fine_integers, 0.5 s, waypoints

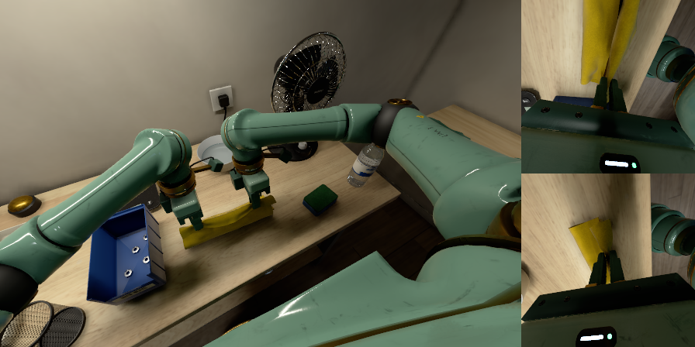R 379 -138 102, -17 0 -99, -99 0 17, 8. L 380 13 107, -18 0 -98, -98 -1 18, 6. Base. Head -25 50. Camera 115 -33 556, 58 -27 -77, -42 -91 0
37858,-13828,10215,21279,-21314,-1810,815,38040,1259,10704,21336,-21211,-1938,614,0,0,0,-4370,8711

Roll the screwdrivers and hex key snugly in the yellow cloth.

39156,-13772,10951,21167,-21183,-2053,725,39181,1075,11222,21245,-21129,-2022,709,0,-10,0,-4360,8710
